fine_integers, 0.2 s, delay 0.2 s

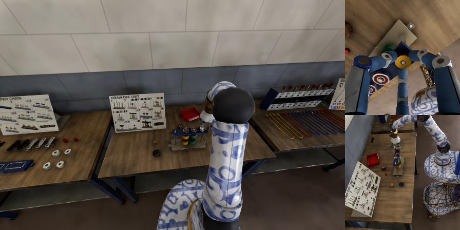R 508 -107 1037, 0 0 -100, -96 -27 0, 23, tips 0 -18 146, 18 10 146, -18 11 146. Base. Camera 23 144 1621, 73 -6 -68, -8 -100 0
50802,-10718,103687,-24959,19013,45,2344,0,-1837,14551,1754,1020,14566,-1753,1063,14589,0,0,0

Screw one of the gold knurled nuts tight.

50799,-10713,103727,-26735,16429,45,2829,0,-2202,14591,1975,1093,14614,-1904,1186,14608,4,1,0
